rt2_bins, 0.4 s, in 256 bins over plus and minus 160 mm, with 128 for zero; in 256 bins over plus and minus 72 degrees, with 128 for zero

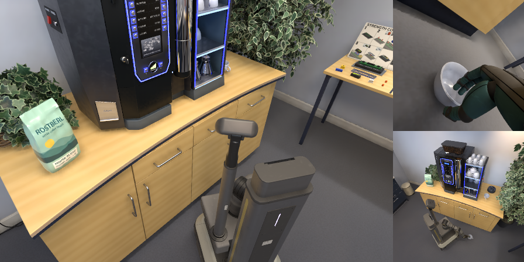R 369 -340 71, 4 -1 -100, 89 -45 4, 33, tips 12 16 104, 18 62 106, 3 62 105. Base. Camera -634 460 1667, 74 -21 -64, -25 -97 3

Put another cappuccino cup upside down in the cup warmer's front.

0 128 128 118 128 128 128 150 128 128 128 128 128 128 128 128 128 128 128 128
